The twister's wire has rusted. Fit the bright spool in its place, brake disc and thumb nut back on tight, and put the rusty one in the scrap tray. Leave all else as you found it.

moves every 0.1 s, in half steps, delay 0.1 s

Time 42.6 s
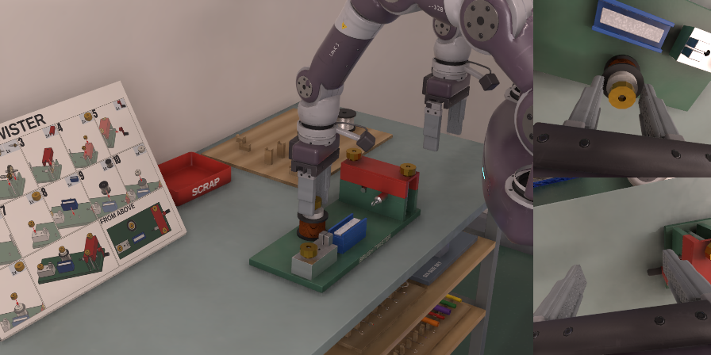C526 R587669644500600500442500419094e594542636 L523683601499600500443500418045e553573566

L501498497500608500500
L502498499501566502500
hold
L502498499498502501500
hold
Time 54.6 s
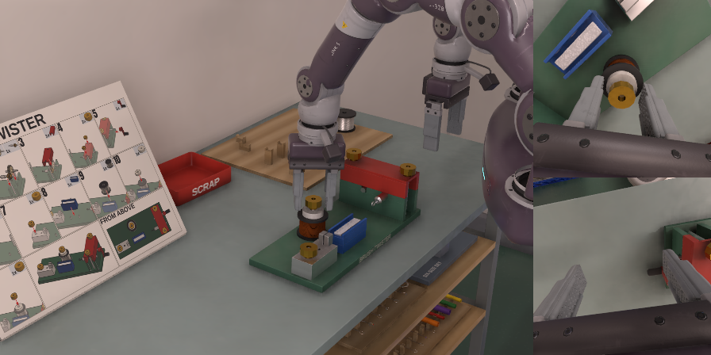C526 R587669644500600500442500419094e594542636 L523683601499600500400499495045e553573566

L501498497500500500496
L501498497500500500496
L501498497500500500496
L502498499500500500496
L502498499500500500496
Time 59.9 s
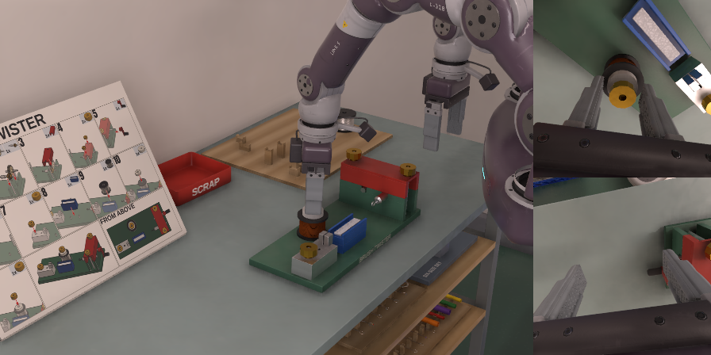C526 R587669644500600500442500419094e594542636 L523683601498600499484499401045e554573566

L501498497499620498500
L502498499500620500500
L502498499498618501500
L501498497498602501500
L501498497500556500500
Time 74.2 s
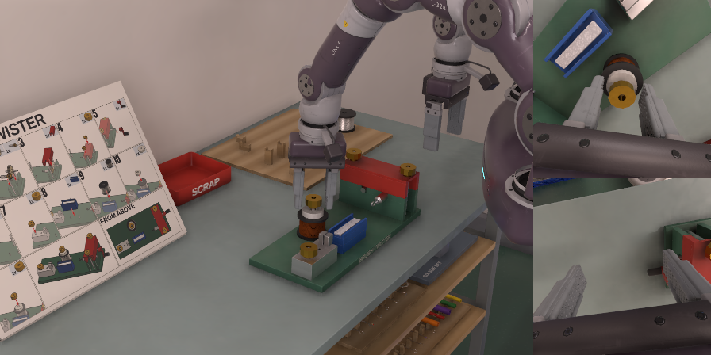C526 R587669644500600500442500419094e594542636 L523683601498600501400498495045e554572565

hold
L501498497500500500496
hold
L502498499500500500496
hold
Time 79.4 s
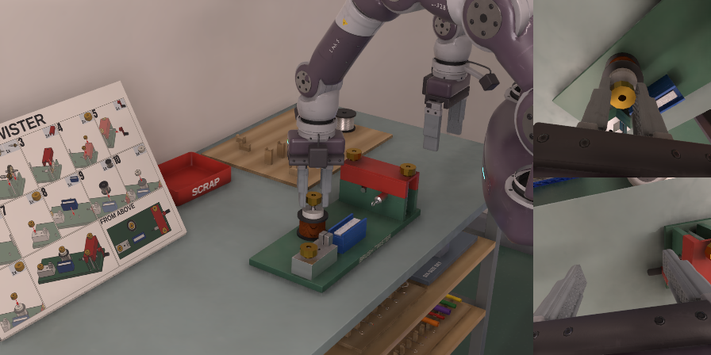C526 R587669644500600500442500419094e594542636 L523681600500600499600500505029e554572565

hold
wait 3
L501496497500500500490
L501492497
L501488497
L501486497
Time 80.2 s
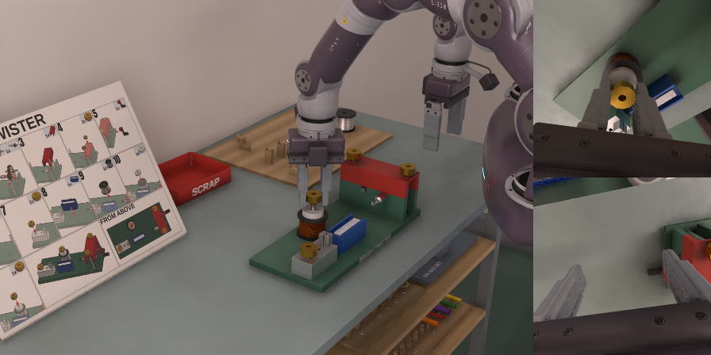C526 R587669645500600500442500419094e594542636 L523680600500600499600500505028e554572565

L502482499
L504478498
L504472498
L501468497
L497464490
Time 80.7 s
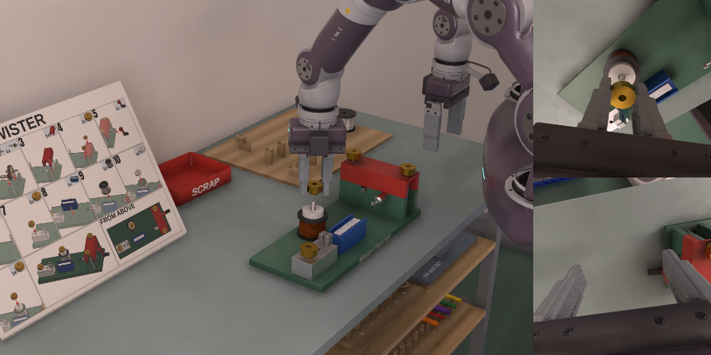C526 R587669644500600500442500419094e594542636 L523675600500600499600500505028e555569564

L493464477
L489474459
L484486443
L480492427
L477492420
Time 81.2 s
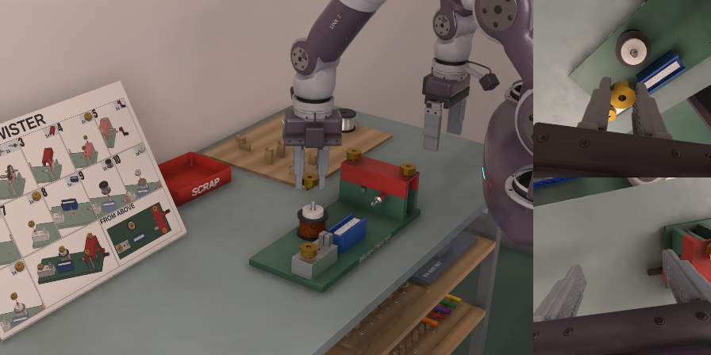C526 R587669644500600500442500419094e594542636 L520669591500600499600500505028e555562558

L477490416
L475488412
L472488411
L472492411
L474494410
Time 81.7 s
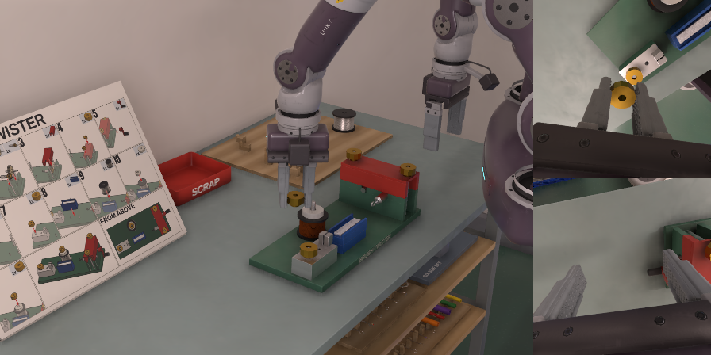C526 R587669644500600500442500419094e594542636 L513666568500600499600500505028e551556545

L475496412
L477494420
L479494426
L484496439
L487496451
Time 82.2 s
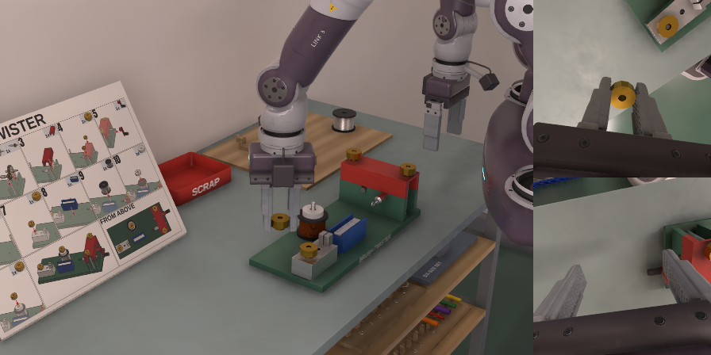C526 R587668644500600500442500419094e594542636 L507665547500600499600500505028e548554533

L491496467
L494496478
hold
hold
L502498499
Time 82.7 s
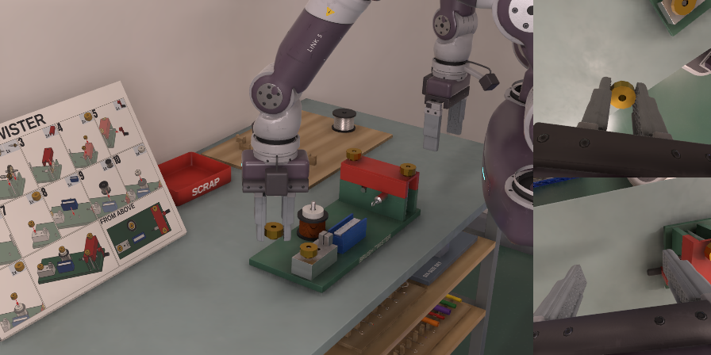C526 R587668644500600500442500419094e594542636 L505665540500600499600500505028e547553528

hold
R499498498500500500464
R491492491500496500500
R479486484500492500500e500492469 Le498500501
R465478473500488500500e504488449 Le496500502
R455472462500486500500e502486444 Le496500502
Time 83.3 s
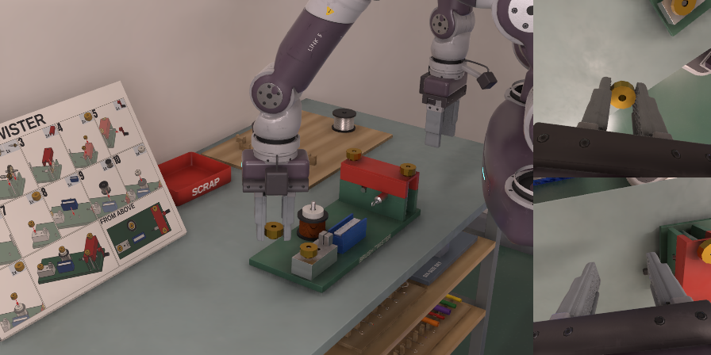C526 R585667643500600500444500417058e594541633 L505665540500600499600500505028e546553528

R449472458501484502500
R447478459501482502500
R443486461498482501500
R441494460498482501500
R440498458498482501500
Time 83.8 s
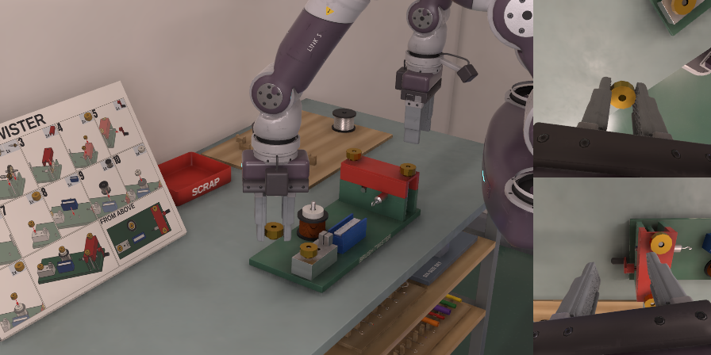C526 R571661633501600501457501410058e592538621 L505665540500600499600500505028e546553529

R440500458498482501500
R440500458498482501500
R441500460496482502500
R441500462497482504500
R439500461499482503500
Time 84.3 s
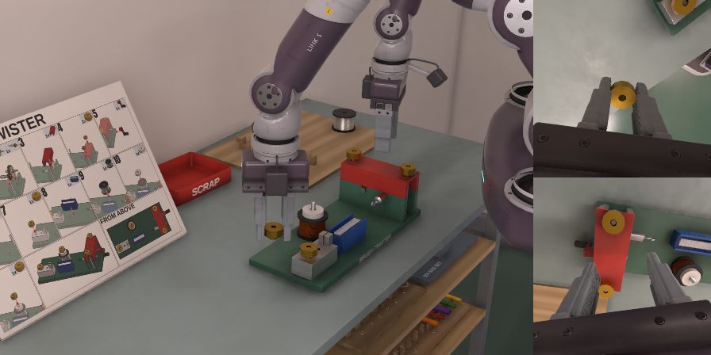C526 R555662622501600501473501404058e583541615 L505665540500600499600500505028e546553529

R441500460498482501500
R441502460498482501500
R442510459499482503500
R446518462499484503500
R450528462498488501500
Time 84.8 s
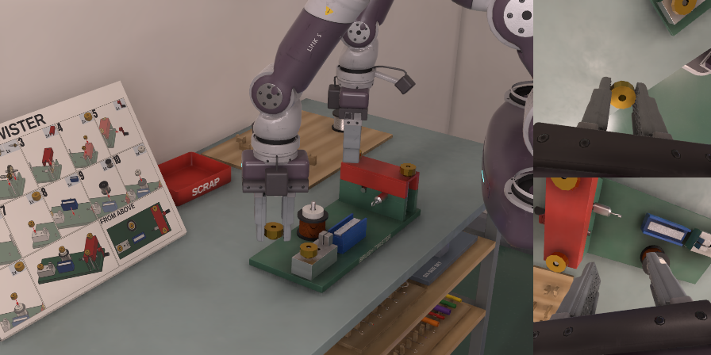C526 R539663612501600501489501401058e574545609 L505665540500600499600500505028e546553529

R453538463498488501500
R457542466499488503500
R458540469499490503500
R468532475498492501500
R481522483498494501500
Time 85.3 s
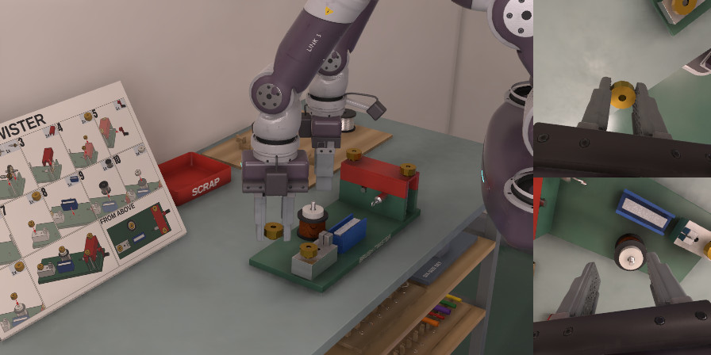C526 R526673602500600500500500400058e562556603 L505665540500600499600500505028e546553529

R491510491
hold
R502498499501500502500
hold
hold
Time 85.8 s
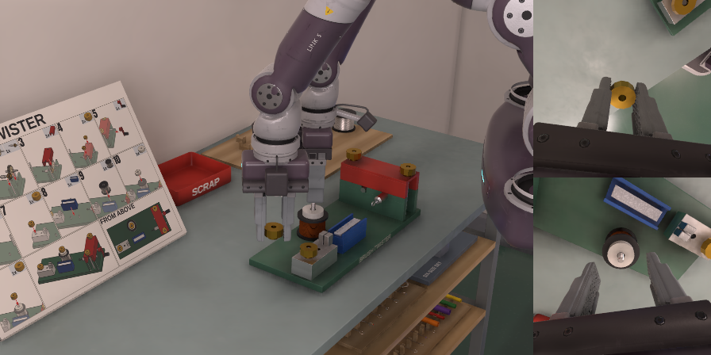C526 R523676600500600500502500400058e560559602 L505665540500600499600500505028e546553529

hold
R501498502
R501502502500500500491
R503510501
R503518501
R501526502
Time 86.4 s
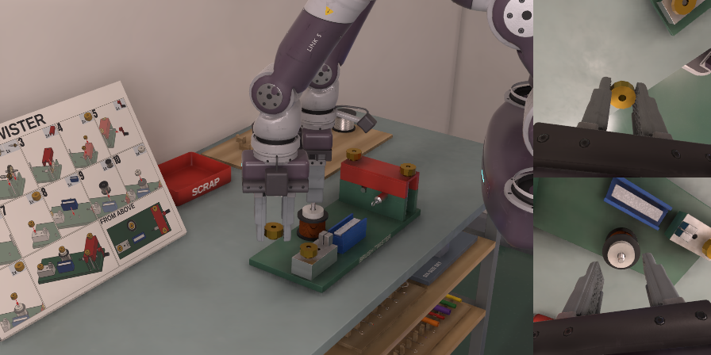C526 R523677600500600500502500400049e559560602 L505665540500600499600500505028e546553529

R499530503
R499532503
R501528502
R503520501
R504510500
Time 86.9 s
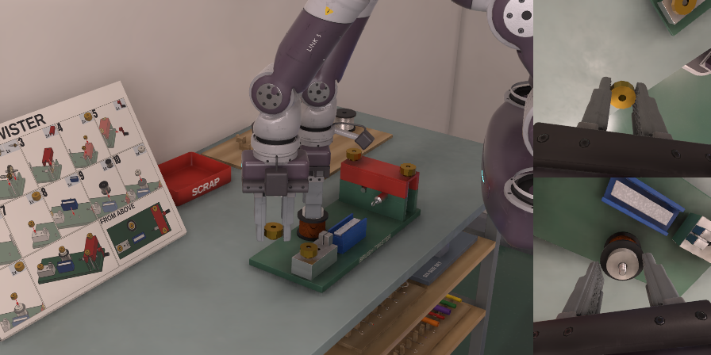C526 R522685601500600500502500400049e555566602 L505665540500600499600500505028e546553529

hold
hold
R502498499500500500484
hold
hold
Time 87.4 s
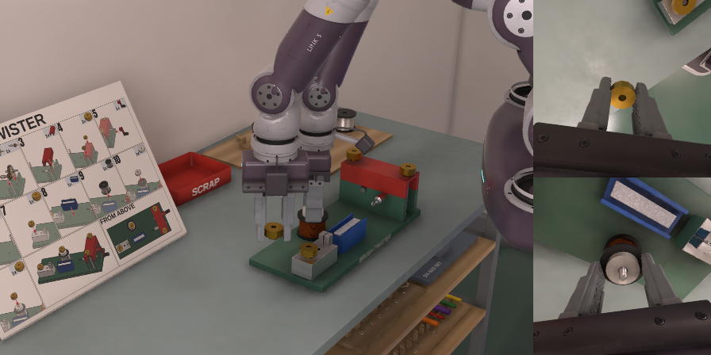C526 R523686601500600500502500400038e555567602 L505665540500600499600500505028e546553529

hold
R503498501500500500494
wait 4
R503498501
hold
hold
R503494501
R503488501
R503482501
R503478501
